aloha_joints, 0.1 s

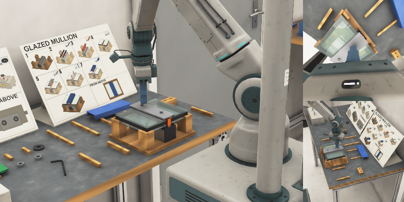R joints -23 36 -37 109 30 45 -83, 541 -43 970, 0 0 -100, 80 -60 0, 0. Torso joints 580. Base. Camera -609 947 1558, 70 -62 -36, -67 -74 -3
[-0.401, 0.634, -0.639, 1.898, 0.521, 0.783, -1.446, 0.00, 0.580, 0.000, 0.000, 0.000]

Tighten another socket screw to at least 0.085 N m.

[-0.346, 0.634, -0.566, 1.867, 0.468, 0.778, -1.661, 0.00, 0.580, 0.000, 0.000, 0.001]
